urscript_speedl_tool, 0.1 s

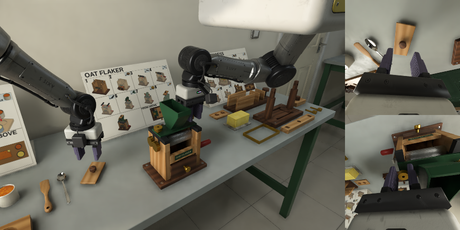R 61 305 600, 0 100 0, -83 0 -55, 25. L -269 413 544, 0 100 0, 100 0 -3, 44. Base. Camera 1349, 0 45 89, 100 1 0

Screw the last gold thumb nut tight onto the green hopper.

speedl(in_tool([0.000, 0.000, 0.000, 0.00, 0.00, 0.00]), a=5) # right
rq_move(148) # right
speedl(in_tool([0.000, 0.000, 0.000, 0.00, 0.00, 0.00]), a=5) # left
rq_move(135) # left
set_base([0.000, 0.000, 0.00])
